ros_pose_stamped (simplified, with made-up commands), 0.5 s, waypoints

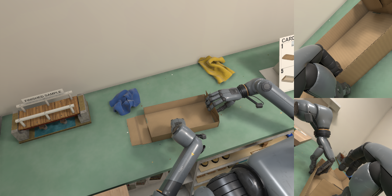R 468 -31 108, 12 63 -77, 13 76 64, 50, tips 17 14 124, 27 80 125, 6 80 124, -16 80 121. L 461 151 20, 6 -2 -100, -95 31 -6, 0, tips 17 -39 123, 24 -51 125, 6 -50 122, -13 -47 120. Camera -50 464 1027, 60 -19 -77, -38 -92 -7
right_pose: {position: {x: 0.4684, y: -0.0311, z: 0.1083}, orientation: {x: 0.083, y: 0.937, z: 0.339, w: 0.032}}
right_gripper: {position: 0.0497}
right_thumb: {thumb_x: 0.0171, thumb_y: 0.0138, thumb_z: 0.1237}
right_index: {index_x: 0.0265, index_y: 0.0798, index_z: 0.1249}
right_middle: {middle_x: 0.0056, middle_y: 0.0803, middle_z: 0.1244}
right_ring: {ring_x: -0.0156, ring_y: 0.0803, ring_z: 0.1211}
left_pose: {position: {x: 0.4605, y: 0.1514, z: 0.0204}, orientation: {x: -0.587, y: 0.809, z: -0.025, w: 0.018}}
left_gripper: {position: 0.0000}
left_thumb: {thumb_x: 0.0171, thumb_y: -0.0388, thumb_z: 0.1228}
left_index: {index_x: 0.0238, index_y: -0.0512, index_z: 0.1252}
left_middle: {middle_x: 0.0056, middle_y: -0.0499, middle_z: 0.1225}
left_ring: {ring_x: -0.0126, ring_y: -0.0472, ring_z: 0.1205}

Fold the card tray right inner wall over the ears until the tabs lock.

right_pose: {position: {x: 0.4720, y: -0.0318, z: 0.1058}, orientation: {x: 0.083, y: 0.937, z: 0.339, w: 0.031}}
right_gripper: {position: 0.0494}
right_thumb: {thumb_x: 0.0162, thumb_y: 0.0140, thumb_z: 0.1237}
right_index: {index_x: 0.0267, index_y: 0.0796, index_z: 0.1249}
right_middle: {middle_x: 0.0056, middle_y: 0.0801, middle_z: 0.1244}
right_ring: {ring_x: -0.0159, ring_y: 0.0801, ring_z: 0.1211}
left_pose: {position: {x: 0.4603, y: 0.1524, z: 0.0094}, orientation: {x: -0.588, y: 0.808, z: -0.021, w: 0.014}}
left_thumb: {thumb_x: 0.0223, thumb_y: -0.0746, thumb_z: 0.1029}
left_index: {index_x: 0.0218, index_y: -0.0261, index_z: 0.1121}
left_middle: {middle_x: 0.0056, middle_y: -0.0430, middle_z: 0.1188}
left_ring: {ring_x: -0.0126, ring_y: -0.0419, ring_z: 0.1179}
